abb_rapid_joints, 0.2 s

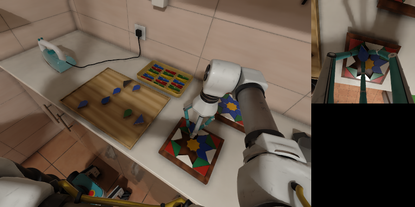R joints 76 69 -82 87 -95 84 -55, 512 -417 59, 0 0 -100, -30 -95 0, 35, tips 0 -23 199, 21 12 200, -21 12 199. Torso joints 440. Base. Camera 144 -430 598, 56 31 -76, 54 -84 5
MoveAbsJ [75.8,69.3,-81.8,86.9,-94.9,84.4,-55.0], vmax, fine, tool0;
g_MoveTo 34.8;
Set_thumb [0.0,-22.9,199.4];
Set_index [21.0,11.9,199.7];
Set_middle [-21.1,12.3,199.3];
Set_torso [439.7];
Set_base [0.0,0.0,0.0];

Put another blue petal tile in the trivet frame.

MoveAbsJ [75.0,70.2,-81.8,86.3,-95.2,83.4,-56.6], vmax, fine, tool0;
g_MoveTo 19.6;
Set_thumb [0.0,-19.8,198.0];
Set_index [13.9,8.6,197.8];
Set_middle [-15.7,10.3,198.1];
Set_base [0.0,-0.1,0.0];
